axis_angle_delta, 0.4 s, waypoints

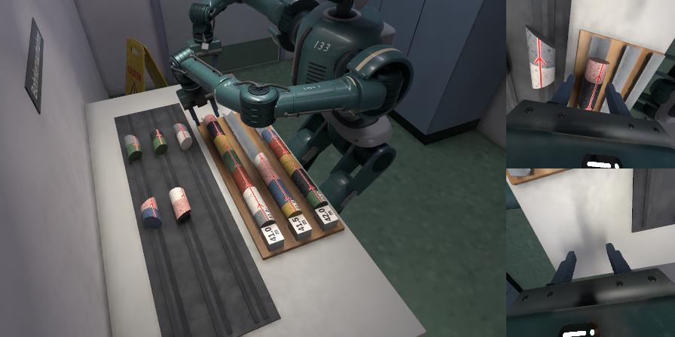R 343 -318 108, 1 0 -100, 100 2 1, 56. L 415 -97 78, -22 0 -98, -98 0 22, 56. Base. Camera 626 800 732, -27 -66 -70, -92 39 -1

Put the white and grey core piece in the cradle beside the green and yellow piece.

right position: 0.0 0.0 0.0
left position: 7.5 -0.6 1.5; rotation: -0.07 -1.00 0.01 12.0
base: 0.0 0.0 0.0
